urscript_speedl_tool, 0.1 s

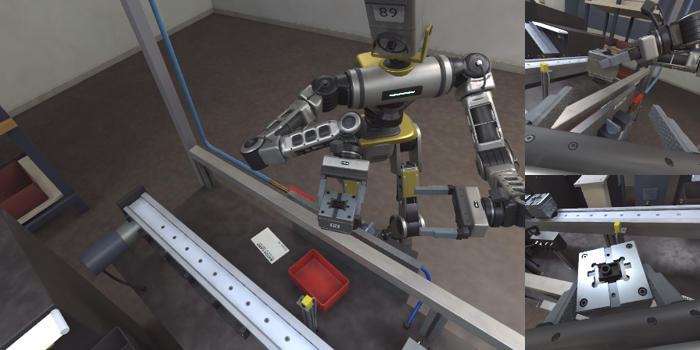R 85 652 502, -29 56 -78, -94 0 34, 80. L 277 664 479, -97 9 22, 22 0 98, 110. Camera 967, -11 71 70, 99 16 0

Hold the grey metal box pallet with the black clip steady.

speedl(in_tool([-0.035, -0.172, -0.060, 0.30, 0.00, -0.17]), a=5) # right
rq_move(93) # right
speedl(in_tool([0.000, 0.000, 0.000, 0.00, 0.00, 0.00]), a=5) # left
rq_move(0) # left
